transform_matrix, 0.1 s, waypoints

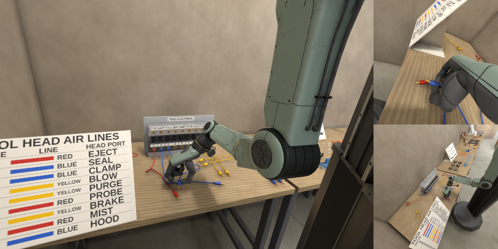R 368 -128 30, -6 15 -99, 92 38 0, 0, tips 23 42 128, 25 69 131, 8 52 77, -13 49 70. Base. Camera 103 386 491, 41 -85 -32, -89 -45 6
matrix: -0.380 0.923 -0.059 0.368 0.911 0.385 0.147 -0.128 0.158 0.002 -0.987 0.030; gripper: 0.000; thumb: 0.023 0.042 0.128; index: 0.025 0.069 0.131; middle: 0.008 0.052 0.077; ring: -0.013 0.049 0.070
base: 0.000 0.000 0.000

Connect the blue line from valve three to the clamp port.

matrix: -0.381 0.923 -0.060 0.368 0.911 0.386 0.148 -0.128 0.160 0.002 -0.987 0.038; gripper: 0.001; thumb: 0.023 0.047 0.125; index: 0.026 0.063 0.128; middle: 0.008 0.053 0.077; ring: -0.013 0.052 0.067
